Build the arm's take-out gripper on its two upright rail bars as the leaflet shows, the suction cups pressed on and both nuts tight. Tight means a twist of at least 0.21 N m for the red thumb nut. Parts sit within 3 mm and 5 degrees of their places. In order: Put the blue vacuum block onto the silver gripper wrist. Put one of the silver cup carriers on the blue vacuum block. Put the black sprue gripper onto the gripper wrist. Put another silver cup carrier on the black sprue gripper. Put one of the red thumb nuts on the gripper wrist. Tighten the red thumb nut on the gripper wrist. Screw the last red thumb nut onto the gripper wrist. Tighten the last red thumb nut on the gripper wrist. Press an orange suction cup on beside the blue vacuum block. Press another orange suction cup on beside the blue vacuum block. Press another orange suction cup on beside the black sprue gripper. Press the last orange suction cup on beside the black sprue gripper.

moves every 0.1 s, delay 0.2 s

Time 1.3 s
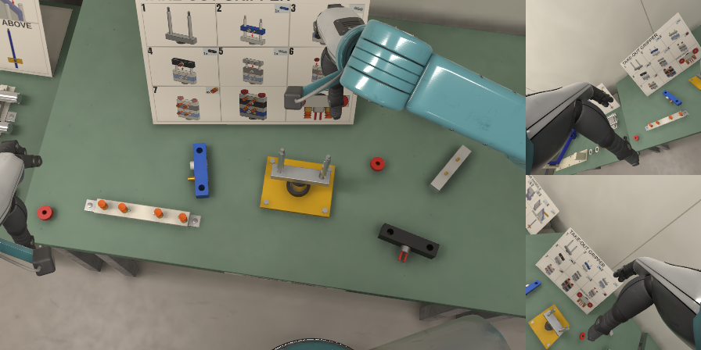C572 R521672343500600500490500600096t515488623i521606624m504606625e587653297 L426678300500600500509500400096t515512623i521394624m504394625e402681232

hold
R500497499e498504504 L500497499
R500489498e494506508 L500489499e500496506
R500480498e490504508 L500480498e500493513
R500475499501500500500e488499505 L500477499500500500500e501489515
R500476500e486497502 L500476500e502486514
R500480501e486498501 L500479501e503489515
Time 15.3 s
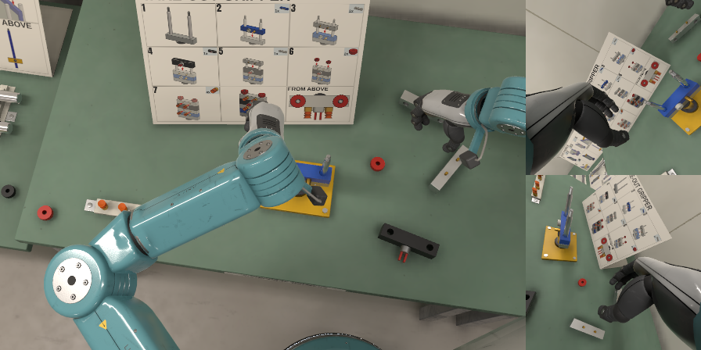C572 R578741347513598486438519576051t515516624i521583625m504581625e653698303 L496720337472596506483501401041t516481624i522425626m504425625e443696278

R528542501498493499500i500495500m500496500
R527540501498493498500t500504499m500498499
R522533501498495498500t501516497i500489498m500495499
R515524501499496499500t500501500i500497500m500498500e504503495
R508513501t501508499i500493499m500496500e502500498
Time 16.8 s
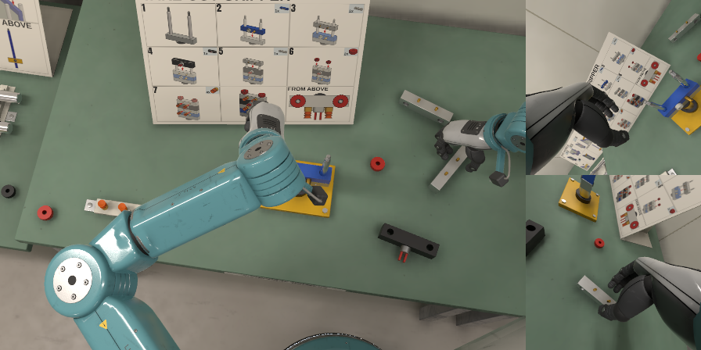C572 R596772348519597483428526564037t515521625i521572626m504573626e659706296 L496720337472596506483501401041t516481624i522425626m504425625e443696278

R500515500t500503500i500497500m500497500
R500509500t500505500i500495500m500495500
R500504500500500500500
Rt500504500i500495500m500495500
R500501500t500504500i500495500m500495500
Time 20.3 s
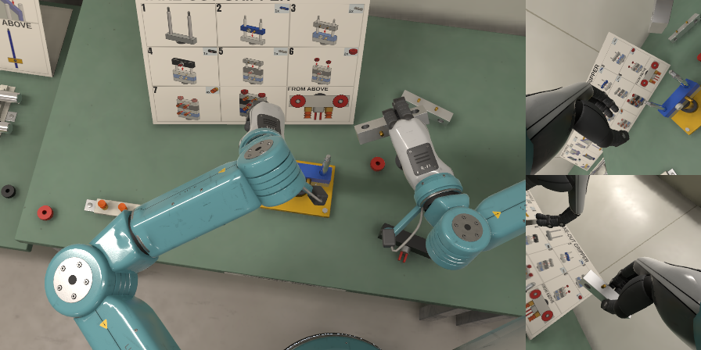C572 R549712341500570572471431567017t515531624i521562625m504563625e625706314 L496720337472596506483501401041t516481624i522425626m504425625e443696278

R473510494516507506500e459524495
R473512495517508506500e462532489
R473515495517508505500e464536483
R473518495516507505500e467537479
R473520495516507506500e468536475
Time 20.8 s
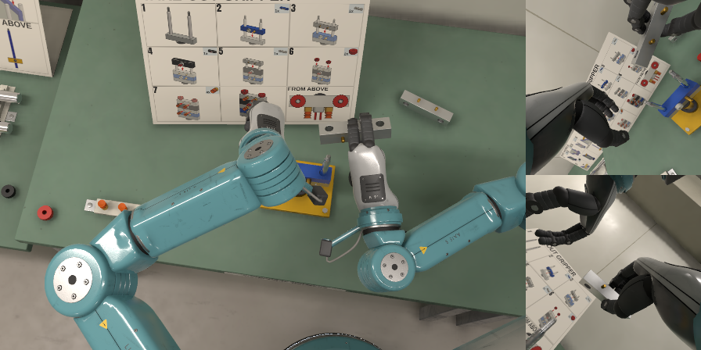C572 R534717339505546589487412546017t515531624i521562625m504562625e603720311 L496720337472596506483501401041t516481624i522425626m504425625e443695278

R473521495517507506500e468533471
R473521495516506506500e468529468
R478519496513505505500e472523471
R484515497510504503500e478516476
R491508499506502502500e488509486
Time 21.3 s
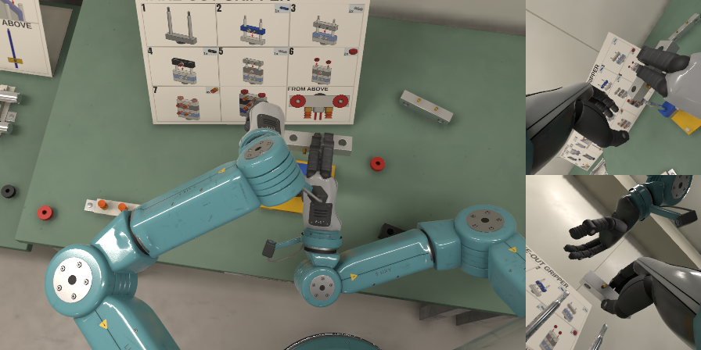C572 R521727337514520597501402520017t515531624i521562625m504562625e587736296 L496720337472596506483501401041t516481624i522425626m504425625e443696278

R497503499e496503496
Re501500500
hold
hold
R501505501499499499500
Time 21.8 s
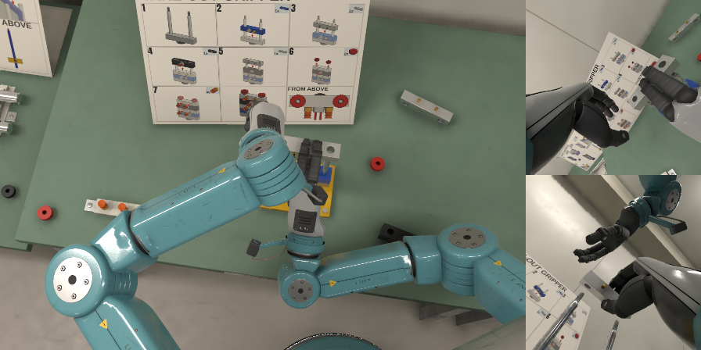C572 R519729337515515598503401515017t515531624i521562625m504562625e583738292 L496720337472596506483501401041t516481624i522425626m504425625e443695278

R501510501499499498500e505508495
R501513500e504512489
R500515499e502513486
R500519499e500512484
R500525500e499510486
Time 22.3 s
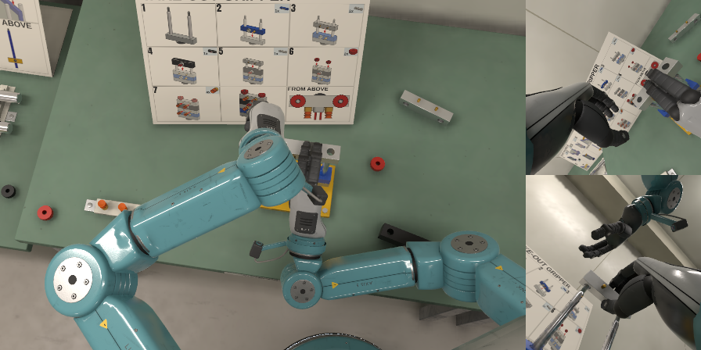C572 R519734337515516598501401516017t515531624i521562625m504562625e585742289 L496720337472596506483501401041t516481624i522425626m504425625e443696278

R500528500
R500528500
R500522500
R500515500
R500507500
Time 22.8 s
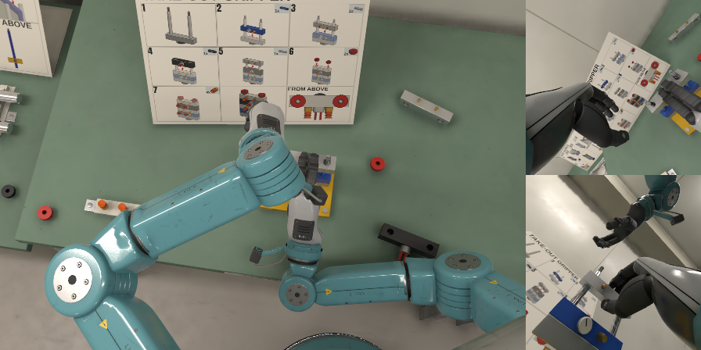C572 R519748337515516598501401516017t515531624i521562625m504562625e583746282 L496720337472596506483501401041t516481624i522425626m504425625e443696278

hold
hold
hold
R500499498t501512496i500491497m500496498
R500499497t500499500i500499500m500499500
R500500496i500501500m500501500
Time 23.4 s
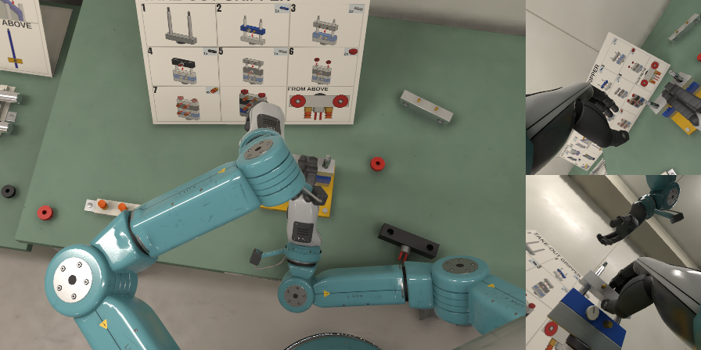C572 R519749337515516598501401516017t515531624i521562625m504562625e582747281 L496720337472596506483501401041t516481624i522425626m504425625e443696278

R499501495t500499500i500502500m500502500
R499502494t500500499i500503500m500503500e500505492
R499502493t500499500i500503500m500503500e500506490
R499503492t500498500i500504500m500504500e500504492
R498502491t500498500
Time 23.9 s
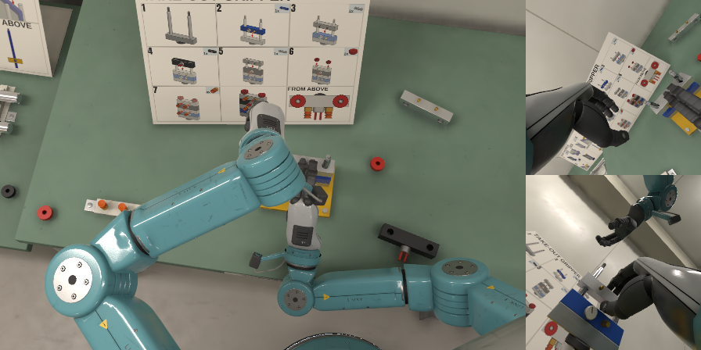C572 R519750334515516598501401516023t515527624i521565626m504565625e582748279 L496720337472596506483501401041t516481624i522425626m504425625e443696278

R498496485t500496500i500504500m500504500
R498490479499500499500t500497500m500502500
R503486475497499497500i500503500m500503500e511509491
R508483475496499495500e518511490
R517482484494499493500
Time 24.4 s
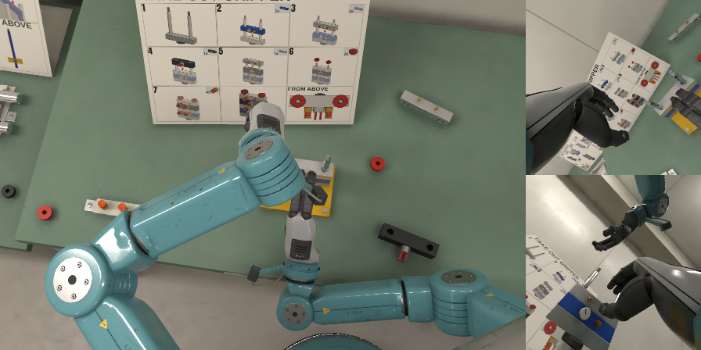C572 R518748326514517597500402517032t515523624i521570626m504570625e584751275 L496720337472596506483501401041t516481624i522425626m504425625e443696278

R523483495492499492500e530509499
R527484505492499493500e533509498
R528485511493498494500
R528485515494498495500
R528485517494498495500
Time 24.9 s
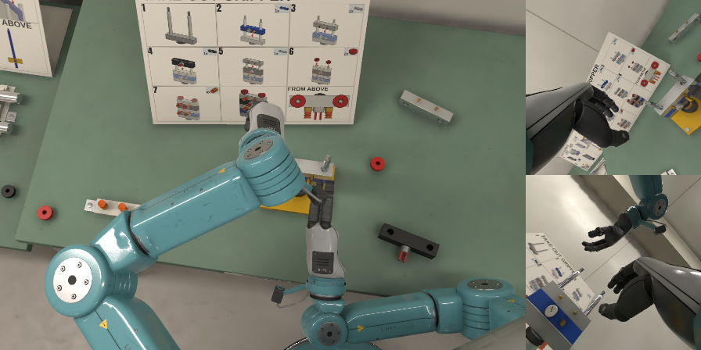C572 R528739322515528595487406530034t515523624i521571626m504571625e600755274 L496720337472596506483501401041t516481624i522425626m504425625e443696278

R528484518495497496500
R528482518495497497500
R527482518496497497500e528490514
R525482517497497497500e527488515
R524481517497497498500
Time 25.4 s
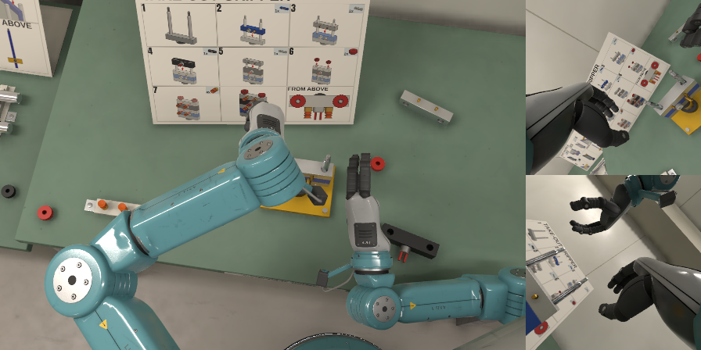C572 R543731331512538592478411539034t515523624i521571626m504571625e616752280 L496720337472596506483501401041t516481624i522425626m504425625e443696278

R523481517497497498500
R524480518497497498500
R525478518497496498500
R525477519498495499500e532477513
R525476519499495499500e533474512
